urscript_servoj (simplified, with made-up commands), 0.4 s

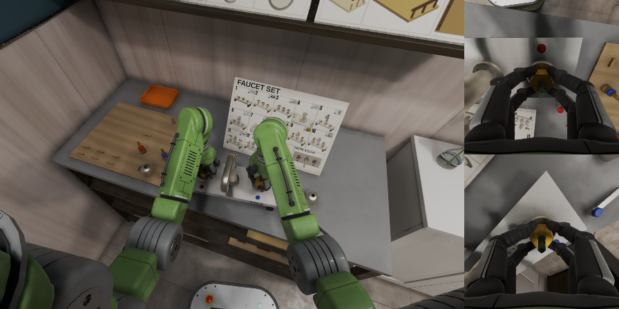R joints -20 -7 54 60 53 -138 -151, 489 -53 905, 0 0 -100, -73 -69 0, 13, tips 19 -14 146, 18 15 146, -18 15 146, -18 -15 146. L joints -6 -7 54 61 127 138 36, 509 150 905, 0 0 -100, 13 99 0, 14, tips 19 15 146, 18 -15 147, -18 -15 146, -18 15 146. Torso joints 765. Base. Head 6 55. Camera 107 8 1601, 57 6 -82, 10 -99 0
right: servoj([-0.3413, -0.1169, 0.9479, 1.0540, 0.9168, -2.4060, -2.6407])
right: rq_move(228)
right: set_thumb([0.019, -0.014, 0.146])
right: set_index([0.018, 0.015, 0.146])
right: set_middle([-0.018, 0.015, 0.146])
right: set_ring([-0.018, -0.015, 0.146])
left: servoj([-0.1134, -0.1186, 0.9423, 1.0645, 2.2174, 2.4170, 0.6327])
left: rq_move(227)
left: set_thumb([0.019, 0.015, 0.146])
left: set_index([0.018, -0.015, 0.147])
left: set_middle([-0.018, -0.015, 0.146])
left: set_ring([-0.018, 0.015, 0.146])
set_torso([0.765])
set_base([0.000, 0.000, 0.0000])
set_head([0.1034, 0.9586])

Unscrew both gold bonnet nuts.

right: servoj([-0.3422, -0.1005, 0.9047, 1.0962, 0.9413, -2.4390, -2.9389])
right: rq_move(255)
right: set_thumb([0.019, -0.004, 0.142])
right: set_index([0.018, 0.000, 0.139])
right: set_middle([-0.018, 0.001, 0.140])
right: set_ring([-0.018, 0.002, 0.140])
left: servoj([-0.1133, -0.0939, 0.8784, 1.1253, 2.1843, 2.4625, 0.9882])
left: rq_move(254)
left: set_thumb([0.019, 0.004, 0.142])
left: set_index([0.018, 0.002, 0.140])
left: set_middle([-0.018, -0.001, 0.140])
left: set_ring([-0.018, 0.001, 0.141])
set_base([0.000, 0.000, -0.0001])
set_head([0.1016, 0.9585])
